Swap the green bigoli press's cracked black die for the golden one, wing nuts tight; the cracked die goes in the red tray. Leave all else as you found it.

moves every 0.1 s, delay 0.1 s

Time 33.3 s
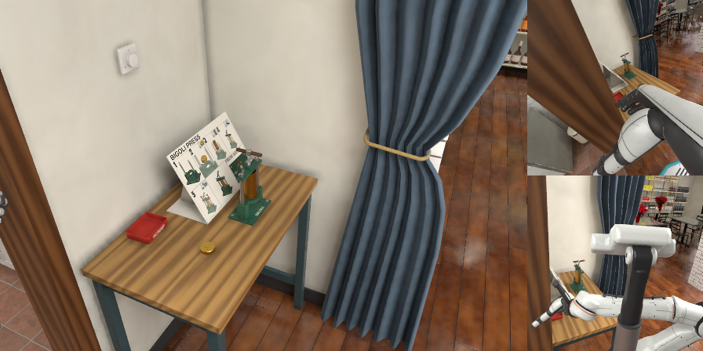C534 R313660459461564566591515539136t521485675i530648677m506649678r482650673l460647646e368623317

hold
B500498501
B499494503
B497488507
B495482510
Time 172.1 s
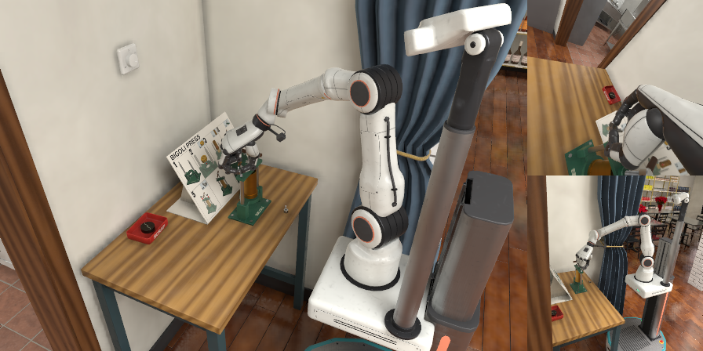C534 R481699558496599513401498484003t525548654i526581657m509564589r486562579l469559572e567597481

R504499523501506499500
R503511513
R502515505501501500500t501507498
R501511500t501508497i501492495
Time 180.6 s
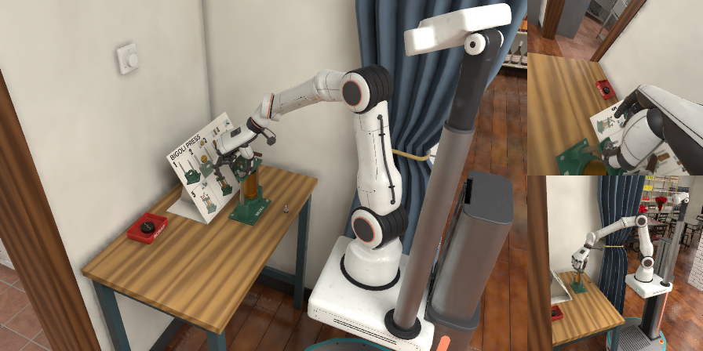C534 R474707558497599514401499489053t517514676i521614678m509562605r486557594l469555585e563598484

R481499498t506504500
R482499506t504506500
R486500513t501508500
R494499518t497509500
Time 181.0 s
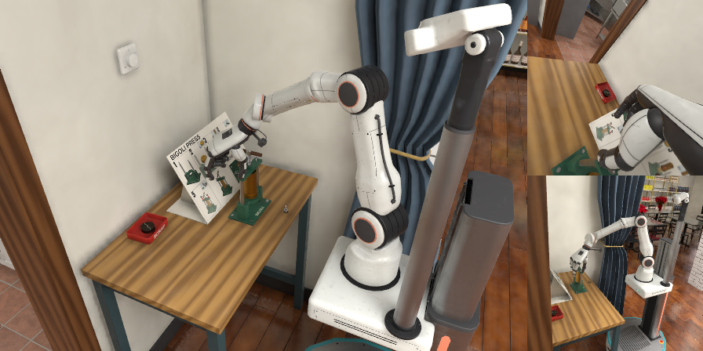C534 R467707558498599513401499490054t527513676i521614678m509562605r486557594l469555585e559600488

R502499522t494507500
R510499518t492505500
R516500513t491501500
R520500506t492497500
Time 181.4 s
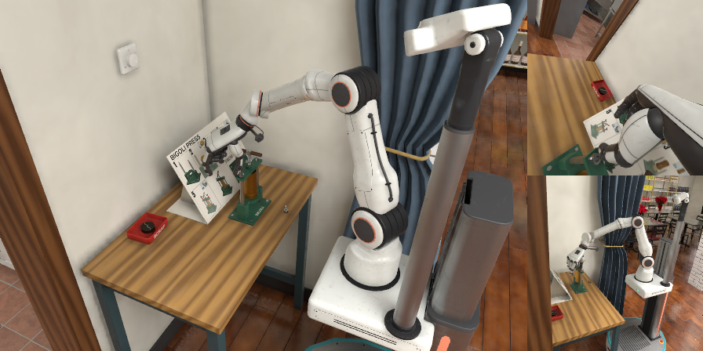C534 R468706565498599513400499490042t524525676i521614678m509562605r486557594l469555585e558601491

R521500498t495494500
R517499490t498492500
R511499483t501492500
R503499481t503493501
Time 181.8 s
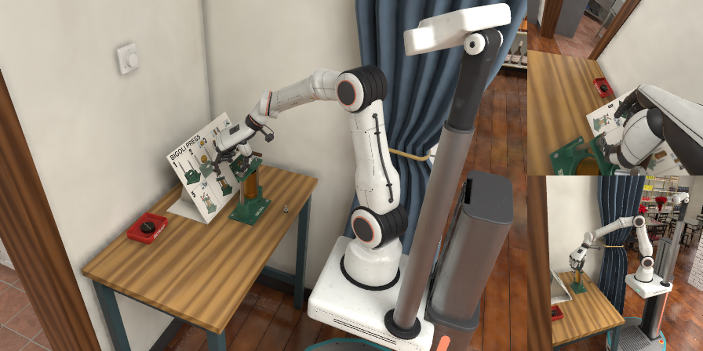C534 R475707564497599514401498490046t516521676i521614678m509562605r486557594l469555585e562599487

R495499481t504495501
R488500485t505498501
R483499491t506501500
R481499500t506504500
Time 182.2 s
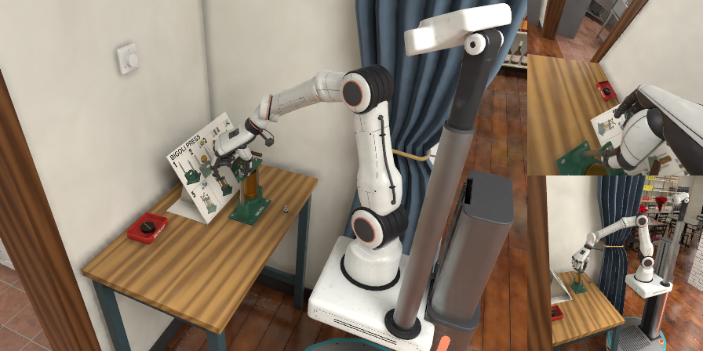C534 R473707557497599514401499489054t517512677i521614678m509562605r486557594l469555585e563598484

R483499508t504507500
R488500514t500509500
R495499519t497509500
R504499521t494507499
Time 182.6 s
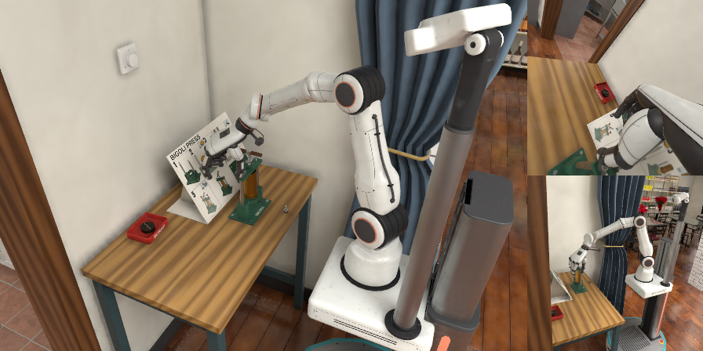C534 R466707560498599513400499490051t528516677i521614678m509562605r486557594l469555585e558601489

R511500518t492505499
R517500512t491501500
R521500505t492497500
R520499496t495494500
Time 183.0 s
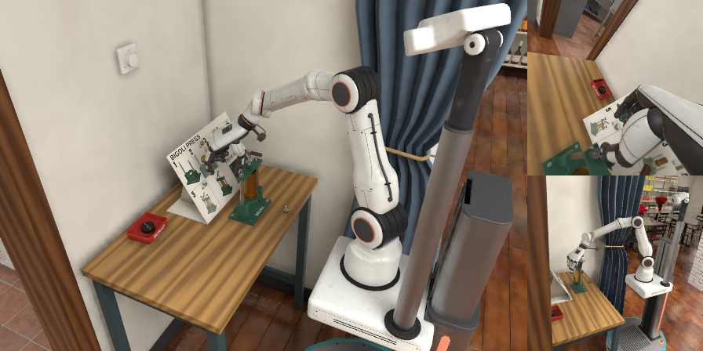C534 R470707566497599513401499490041t521526676i521614678m509562605r486557594l469555585e559601490

R517499489t498492500
R509499483t501492501
R502500480t503493501
R495500483t505495501
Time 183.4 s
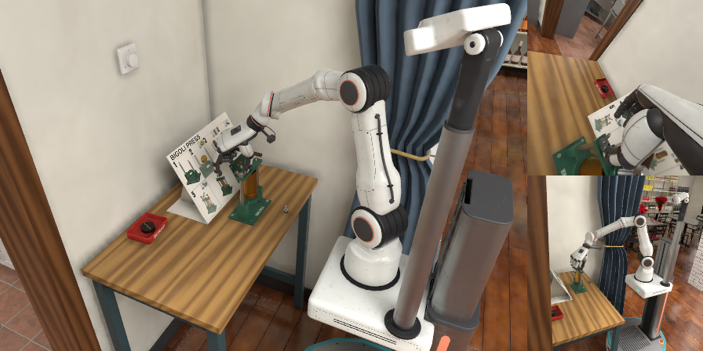C534 R475707561497599514401498490048t515518676i521614678m509562605r486557594l469555585e563598485

R490499488t506498500
R489499494t506501500
R490499498t505504500
R492499500t504507500
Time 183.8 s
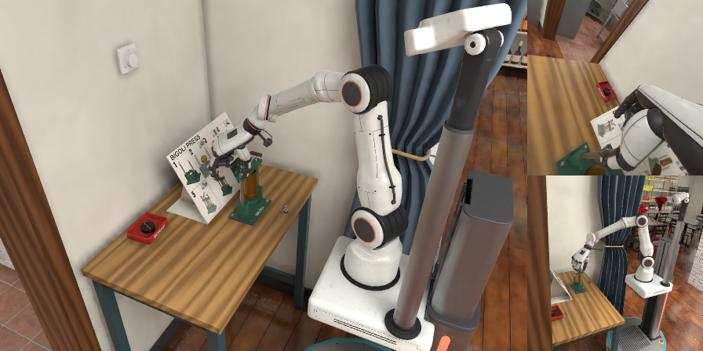C534 R472707557497599514401499489056t519511676i521614678m509562605r486557594l469555585e562598485

R493499501t503509500
R494499502t501511500
R495499503t500512500
Rt498513500
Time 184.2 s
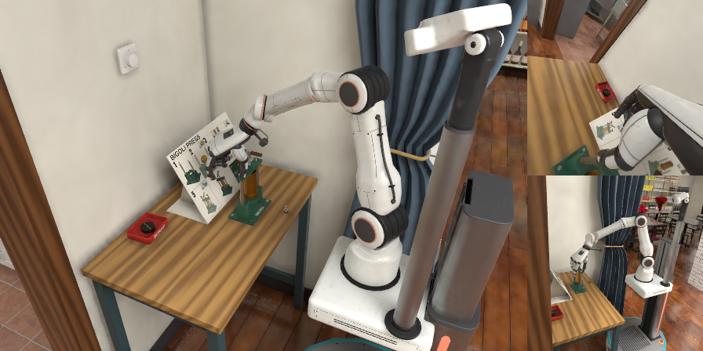C534 R469707558498599513401499490056t525511677i521614678m509562605r486557594l469555585e560599486

Rt496515500
Rt495516500
Rt494517499
Rt494518499
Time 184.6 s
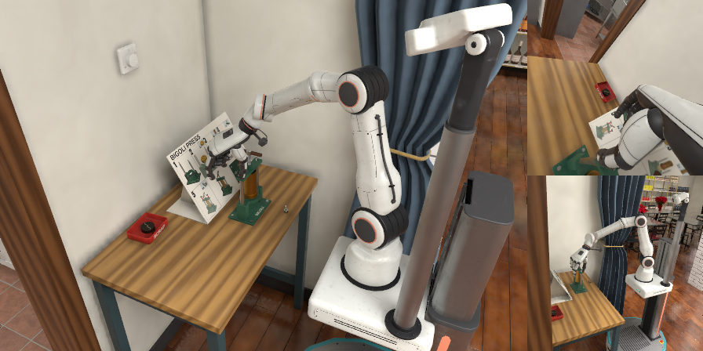C534 R469707558498599513400499490055t526512677i521614678m509562605r486557594l469555585e561599486

R500498499t493519498
R504495496t493520498
R505489495t494519498
R505482496
